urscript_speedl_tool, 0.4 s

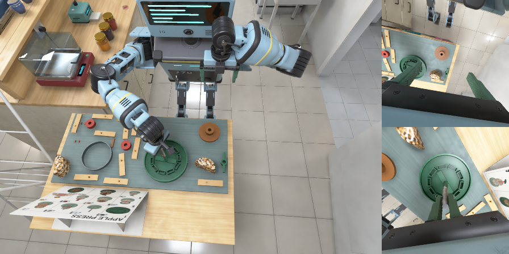R -168 875 337, 0 100 0, -48 0 -88, 16. L 79 655 545, 0 100 0, 100 0 -8, 110. Base. Camera 1051, -4 89 45, 100 4 0

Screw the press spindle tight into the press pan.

speedl(in_tool([0.001, -0.002, -0.002, 0.00, 0.01, -1.60]), a=5) # right
rq_move(184) # right
speedl(in_tool([0.000, 0.000, 0.000, 0.00, 0.00, 0.00]), a=5) # left
rq_move(0) # left
set_base([0.000, 0.000, 0.000])
